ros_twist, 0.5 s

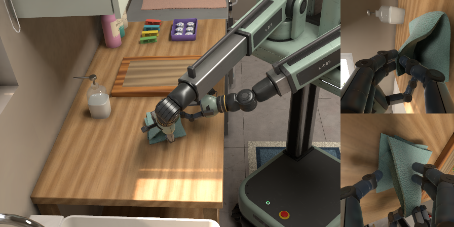R 659 -176 53, -26 -55 -79, -11 -80 59, 50, tips 0 -34 145, 12 33 147, -12 33 147. L 590 -173 95, 64 -73 -22, -19 14 -97, 1, tips 0 12 146, 12 -6 148, -12 -5 147. Camera 1302 800 1051, -45 -64 -62, -77 63 -9

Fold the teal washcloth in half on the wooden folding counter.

right_twist: {linear: {x: -0.025, y: -0.006, z: -0.009}, angular: {x: -0.09, y: 0.24, z: 0.41}}
right_gripper: {position: 0.050}
right_thumb: {thumb_x: 0.000, thumb_y: 0.000, thumb_z: 0.000}
right_index: {index_x: 0.000, index_y: 0.000, index_z: 0.000}
right_middle: {middle_x: 0.000, middle_y: 0.000, middle_z: 0.000}
left_twist: {linear: {x: 0.000, y: 0.000, z: 0.000}, angular: {x: 0.00, y: 0.00, z: 0.00}}
left_gripper: {position: 0.000}
left_thumb: {thumb_x: 0.000, thumb_y: 0.000, thumb_z: 0.000}
left_index: {index_x: 0.000, index_y: 0.000, index_z: 0.000}
left_middle: {middle_x: 0.000, middle_y: 0.000, middle_z: 0.000}
